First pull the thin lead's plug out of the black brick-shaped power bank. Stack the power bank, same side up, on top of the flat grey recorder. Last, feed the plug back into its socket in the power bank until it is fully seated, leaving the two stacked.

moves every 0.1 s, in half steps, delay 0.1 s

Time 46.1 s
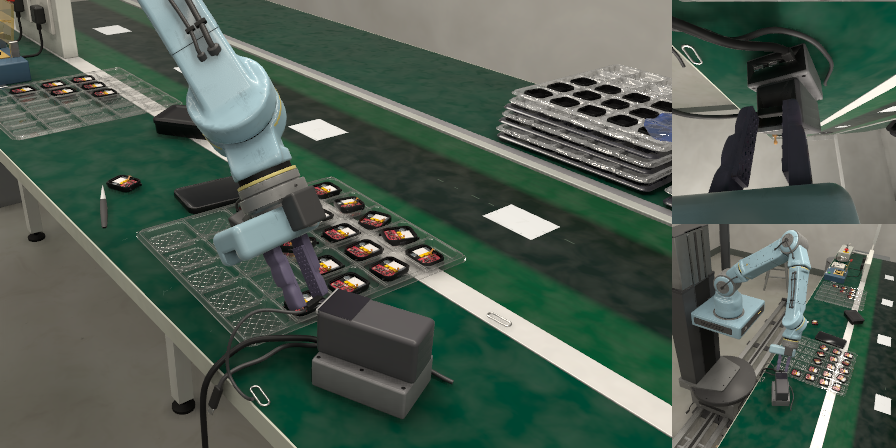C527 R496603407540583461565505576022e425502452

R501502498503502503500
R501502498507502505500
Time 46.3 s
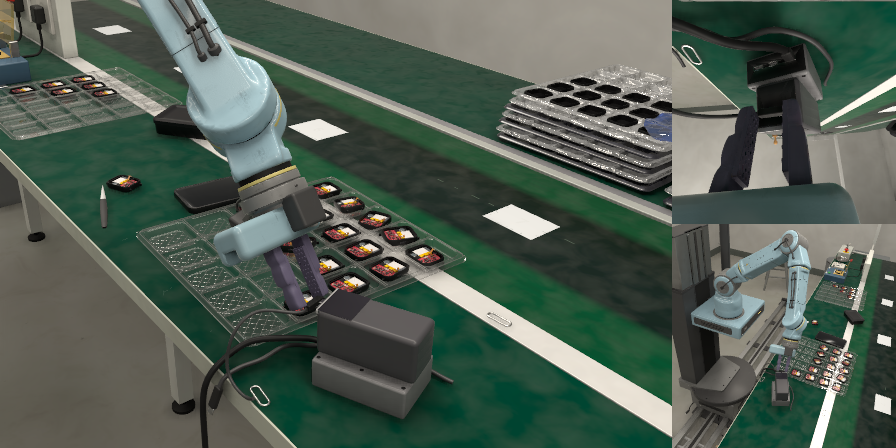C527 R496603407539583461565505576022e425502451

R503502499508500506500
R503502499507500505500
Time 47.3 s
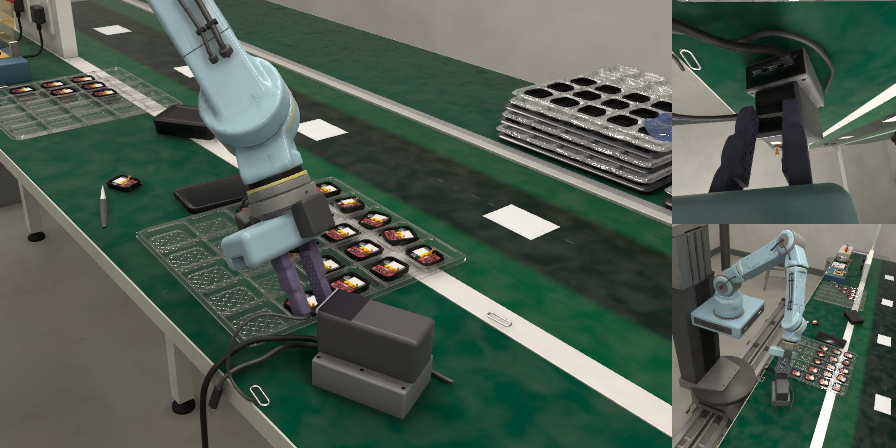C527 R497604406535587466565503576022e428501445

hold
R502500501501500503500
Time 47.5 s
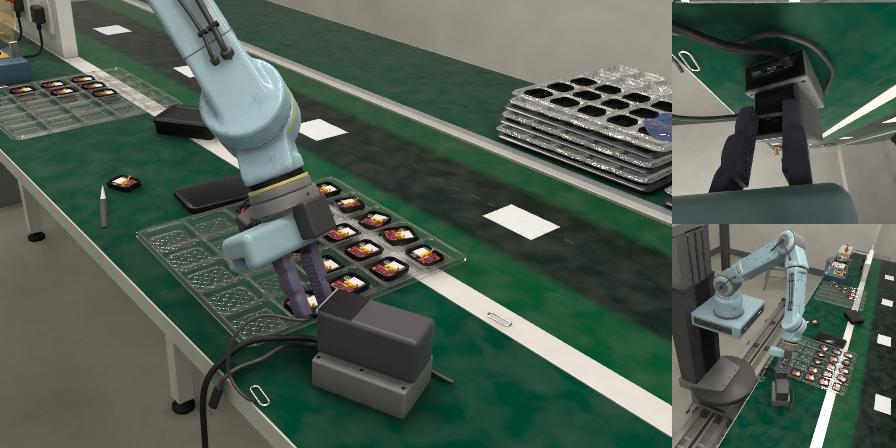C527 R498605407535587466565503576022e428501445

R501498503503498503500
R501498503503494503500
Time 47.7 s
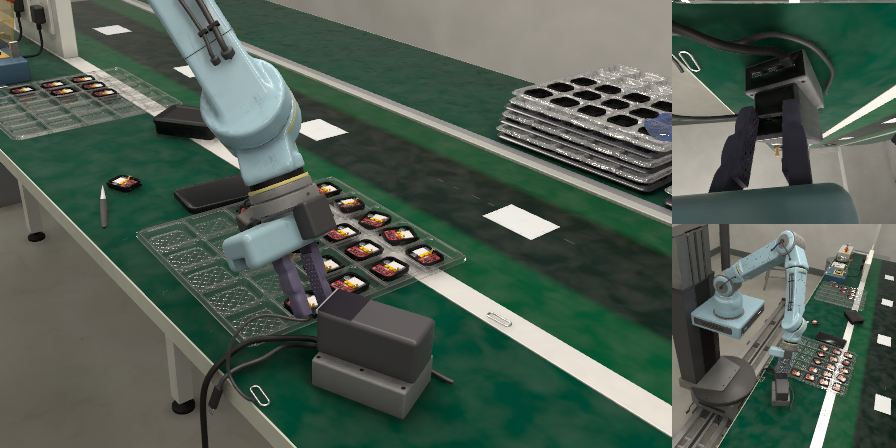C527 R498605407534588466565504576022e428501444

R500498500505488504500
R501500498504484506500
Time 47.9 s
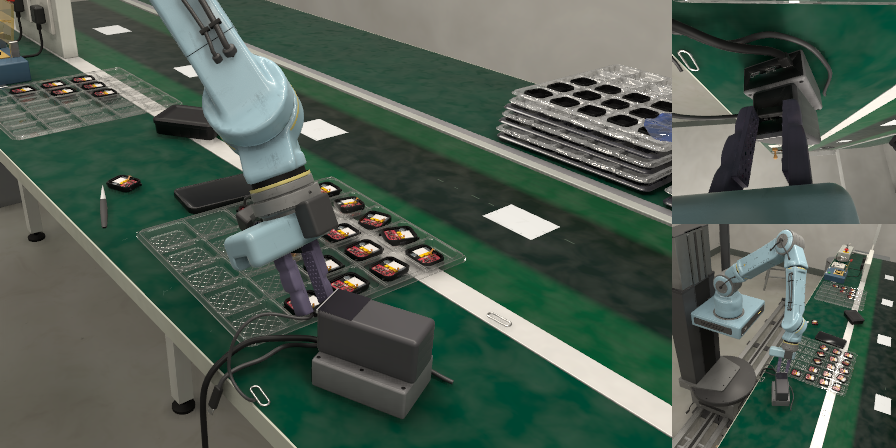C527 R498605407534589469563504578022e429499441

R500498496504480506500
R500498496504480506500
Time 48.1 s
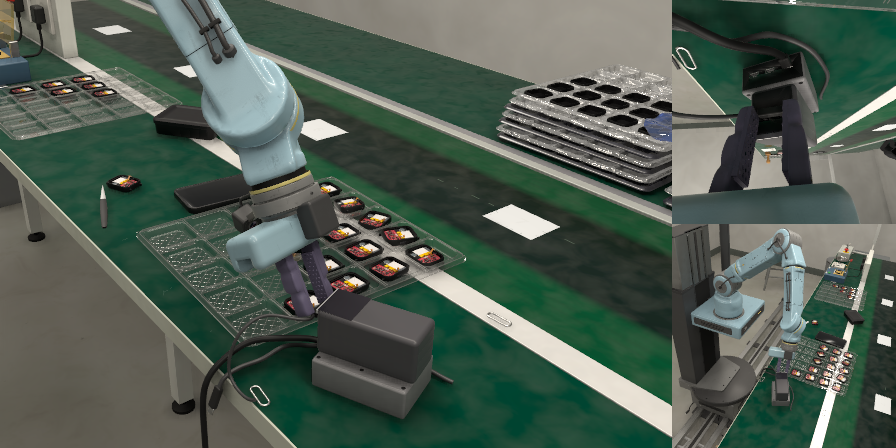C527 R498604407534590472557504582022e429497437

R502498496505488504500
R503500497503496503500
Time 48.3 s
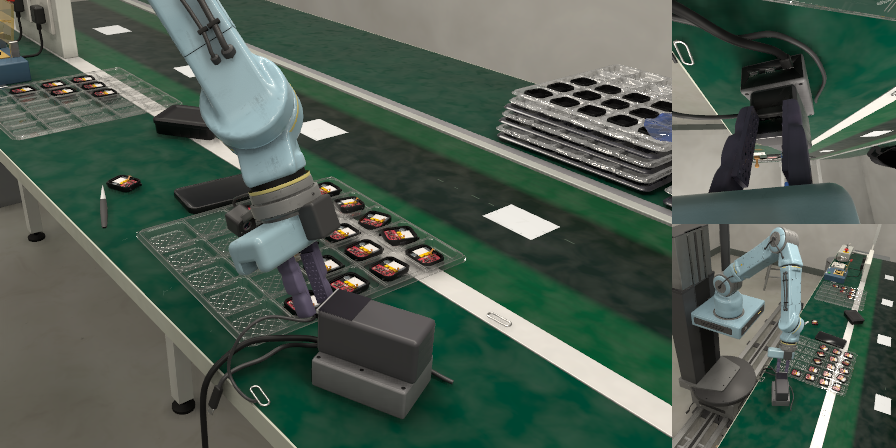C527 R498604406533591476551504586022e430496433

R505500498
R504502495
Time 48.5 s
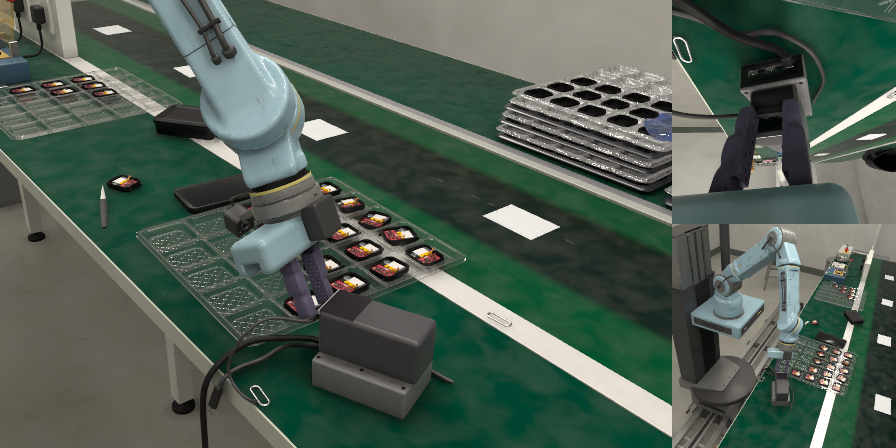C527 R498604406533592477551504586022e430496432

hold
R503504499
